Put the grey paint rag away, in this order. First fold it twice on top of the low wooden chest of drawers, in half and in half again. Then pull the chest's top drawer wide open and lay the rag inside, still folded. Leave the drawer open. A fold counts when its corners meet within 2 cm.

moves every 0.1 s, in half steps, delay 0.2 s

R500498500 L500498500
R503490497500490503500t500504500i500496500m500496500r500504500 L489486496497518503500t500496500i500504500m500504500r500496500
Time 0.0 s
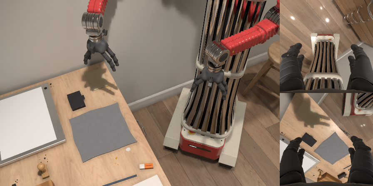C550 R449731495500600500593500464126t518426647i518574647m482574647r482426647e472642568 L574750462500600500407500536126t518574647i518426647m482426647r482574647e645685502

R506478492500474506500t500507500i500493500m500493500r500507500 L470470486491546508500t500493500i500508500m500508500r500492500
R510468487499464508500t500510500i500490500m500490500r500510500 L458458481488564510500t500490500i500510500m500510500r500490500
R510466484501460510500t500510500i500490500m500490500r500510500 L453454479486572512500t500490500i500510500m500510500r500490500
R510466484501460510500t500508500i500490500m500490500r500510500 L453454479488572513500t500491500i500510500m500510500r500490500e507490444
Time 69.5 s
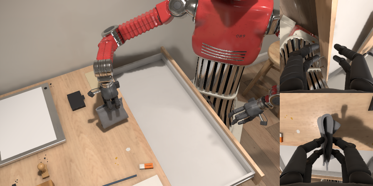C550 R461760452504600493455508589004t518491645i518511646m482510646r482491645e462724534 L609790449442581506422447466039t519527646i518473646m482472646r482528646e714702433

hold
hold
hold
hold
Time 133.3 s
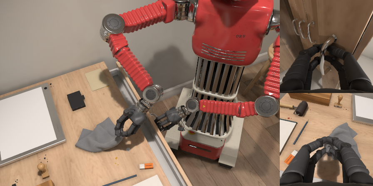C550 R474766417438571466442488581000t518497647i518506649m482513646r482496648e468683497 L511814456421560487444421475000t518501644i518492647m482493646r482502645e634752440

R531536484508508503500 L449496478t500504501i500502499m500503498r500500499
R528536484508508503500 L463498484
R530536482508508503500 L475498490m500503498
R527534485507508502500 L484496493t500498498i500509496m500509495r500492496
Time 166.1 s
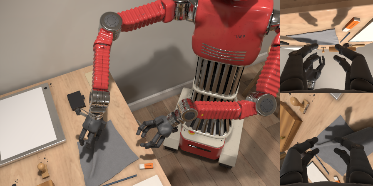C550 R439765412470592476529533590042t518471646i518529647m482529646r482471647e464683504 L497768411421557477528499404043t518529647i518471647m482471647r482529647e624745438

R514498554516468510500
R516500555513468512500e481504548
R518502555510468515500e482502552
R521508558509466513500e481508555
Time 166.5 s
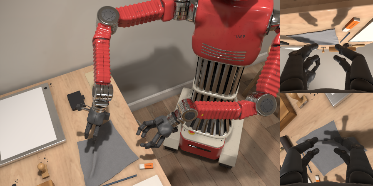C550 R441765422468593480505523597042t518471646i518529647m482529646r482471647e461681512 L497768411421557477528499404043t518529647i518471647m482471647r482529647e624745438

R522508557509466513500e483514560
R525512557509466513500
R524510556509466516500
R525510557509466516500
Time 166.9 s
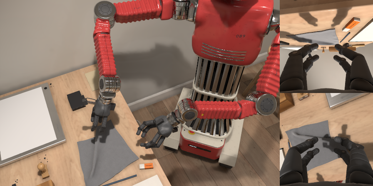C550 R445767433464591478482516597042t518471646i518529647m482529646r482471647e458683521 L497769411421557477528499404043t518529647i518471647m482471647r482529647e624745438

R524510556509468513500e491520557
R522510557509468513500
R520510554509468513500
R514504535506480508500
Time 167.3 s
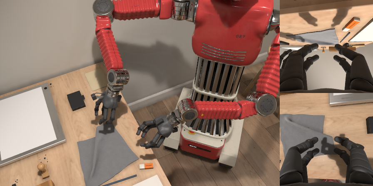C550 R450770445460588474455506589042t518471646i518529647m482529646r482471647e455687536 L497768411421557477528499404043t518529647i518471647m482471647r482529647e624745438

R506500513503492503500
hold
hold
R500522497500502500500 L474514482500490500500t500498500i500502500m500502500r500498500
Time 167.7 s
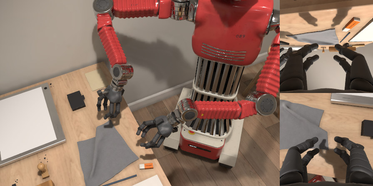C550 R452771451458586471444500583042t518471646i518529647m482529646r482471647e455688541 L497768411421557477528499404043t518529647i518471647m482471647r482529647e624745438

R499548496 L450534463502480499500t500497499i500504499m500504499r500496499
R496556495 L441544458500478497500t500490497i500516496m500515496r500485496
R496546495 L450544463500480497500t500499500i500502500m500501500r500498500
R497534497 L468544478499486498500t500493499i500510498m500509498r500490498
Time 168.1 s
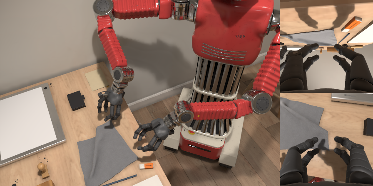C550 R452776450458586472444500583042t518471646i518529647m482529646r482471647e455689538 L492772407423558472534500406040t518528646i518472647m482472647r482528647e617743440

R497528500 L482546489t500503502i500494502m500494502r500506502
R500520500 L493538495
R500516500e500516500 L499524498
R498512501 L501518502500500500500
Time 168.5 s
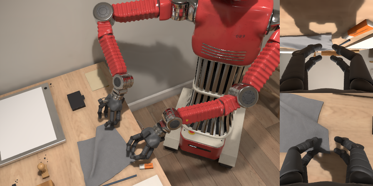C550 R451786450458586472444500583042t518471646i518529647m482529646r482471647e455692534 L484784401427559465543499410028t518523646i518479646m482478646r482521646e604739447

R500512503 L501516502
R501506502 L500508503
R500506503 L501506502i500498500
hold
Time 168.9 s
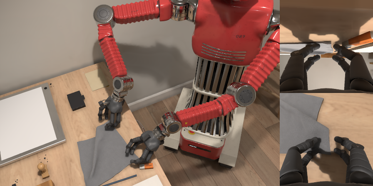C550 R451788449458586471444501583042t518471646i518529647m482529646r482471646e455694534 L484787401427558465543499410034t518526647i518475646m482474647r482526647e604740448

Rr500499501 Li500497501
R500504503m500499501 Li500496501
R500496503
R500490503500502500500
R494490500500508500500 Li500495501
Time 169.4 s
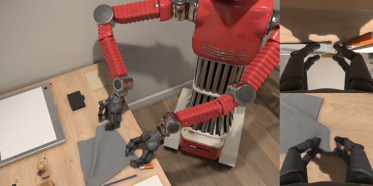C550 R451788449458586472444501583042t518471646i518529647m482529647r482471647e455694534 L484787401427558465543500410034t518526647i518476646m482474647r482526647e604740448

R492494497500514500500
R495504497500512500500
R500510500 Li500495502
R500508500 Li500494502
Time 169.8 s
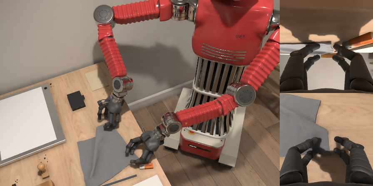C550 R450787449457586474450501587042t518471646i518529647m482529647r482470647e455694533 L484787401427558465543500410034t518526647i518475646m482474647r482526647e604740448

hold
hold
R500502500t500503500i500496500m500496500r500504500 L498504504t500496500i500502501m500504500r500496500
R503500497t500504500i500495500m500494500r500505500 L498502507t500494500i500504500m500505500r500495500
R503500495t500504500i500495500r500505500 L497500508t500494500i500504500m500505500r500494500
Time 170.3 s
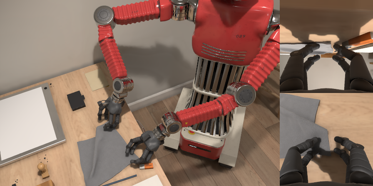C550 R450788449456586475451501587042t518471646i518529647m482529647r482471647e456695532 L484787401427558465543500410035t518526647i518474646m482474647r482526647e604740448

R505500493t500504500i500495500m500494500r500505500 L498502507t500494500i500504501m500505500r500494500
R505500493t500504500i500495500m500494500r500505500 L498502507t500494500i500504501m500505500r500494500
R505500493t500504500i500495500m500494500r500505500 L498502507t500494500i500504501m500505500r500494500
R505500493t500504500i500495500m500494500r500504500 L498502507t500494500i500504500m500505500r500494500
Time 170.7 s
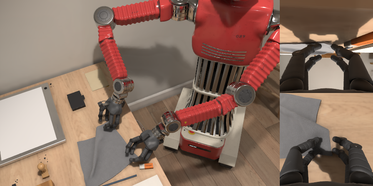C550 R451788448457586475451501587030t518476646i518523647m482523647r482477646e456695530 L483787402427558465543500410021t518518647i518481646m482480647r482519647e603740449

R505500493t500504501i500495500m500494500r500504501 L498502507t500494500i500505500m500505500r500494500
R505500493t500504501i500495500m500494500r500504501 L498502507t500494500m500505500r500494500
R505500493t500505500i500495500m500494500r500504501 L499502508t500494500i500504501m500505500r500494500
R505500493t500506500i500495500m500494500r500504501 L498502510t500492499i500504501m500505500r500494500
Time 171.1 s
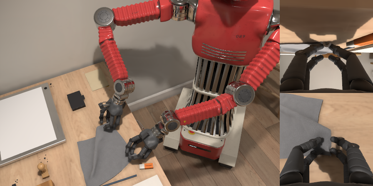C550 R452788446456586475451501587021t518481647i518518647m482517647r482482646e456695529 L483787403427559465543500410009t518512647i518486646m482485647r482513647e603740449

R503500495t500506500i500495500m500494500r500504501 L498502507t500497498i500505500m500505500r500494500
R503500497t500506500i500495500m500494499r500504500 Li500502500m500505500r500494500
Rt500506500i500495500m500493499r500505500 Li500502499m500506500r500494500
Rt500506500i500495500m500492499r500506500 Lm500506499
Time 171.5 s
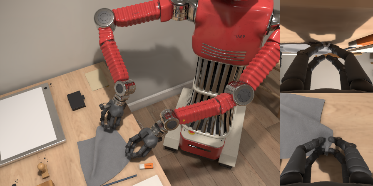C550 R452788445456586475451501587008t518488647i518512647m482512648r482489647e456695527 L482787405427558465543499410007t518510649i518487648m482491647r482506647e603740450

R500498500t500506500i500495500m500497499 L501502502m500508499
R500490500t500506499i500494499r500502499 L501494502t500492497i500511496m500512495r500487494
R503478503t500506499i500493499 L503484503t500481491i500526487m500527484r500472483
R513470515500502500500t500503498i500496498m500493497r500505498 L505472509500504500500t500472483i500539475m500538471r500460469
